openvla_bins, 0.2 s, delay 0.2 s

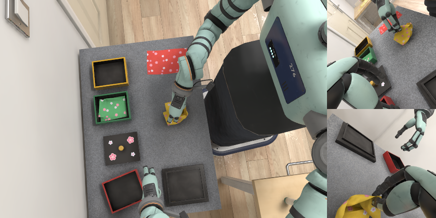R 42 25 866, -4 33 94, -43 84 -32, 0, tips 13 36 103, 18 46 105, 3 44 104. L -31 226 768, 2 21 98, 27 94 -21, 52, tips 12 -7 104, 18 -72 105, 3 -72 105. Base. Camera 918, -2 -21 -98

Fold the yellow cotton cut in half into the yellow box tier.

134 137 132 132 130 128 0 128 128 128 128 128 128 128 128 128 128 128 128 128 128 128 166 128 128 128 128 128 128 128 128 128 128 128 128
